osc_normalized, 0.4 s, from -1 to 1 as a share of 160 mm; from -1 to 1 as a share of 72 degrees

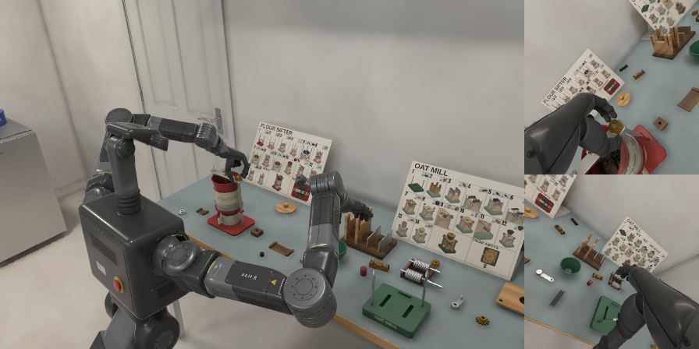R 459 -380 272, 0 0 -100, 100 0 0, 96, tips 13 -27 114, 21 122 114, 4 122 115, -13 123 111, -29 119 91. L 529 156 242, 2 2 -100, -98 21 -2, 33, tips 15 -23 125, 23 -71 125, 6 -71 125, -10 -40 66, -21 -39 59. Base. Camera -407 -965 991, 61 64 -46, 70 -71 -6

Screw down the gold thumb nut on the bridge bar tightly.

[0.001, -0.003, -0.001, 0.000, 0.000, 0.000, -1.00, 0.000, 0.000, 0.000, 0.000, 0.000, 0.000, 0.000, 0.000, 0.000, 0.000, 0.000, 0.000, 0.000, 0.000, 0.000, 0.001, -0.002, 0.001, -0.003, -0.002, 0.592, 0.32, 0.000, 0.000, 0.000, 0.000, 0.000, 0.000, 0.000, 0.000, 0.000, 0.000, 0.000, 0.000, 0.000, 0.000, 0.000, 0.000, 0.000, 0.000]
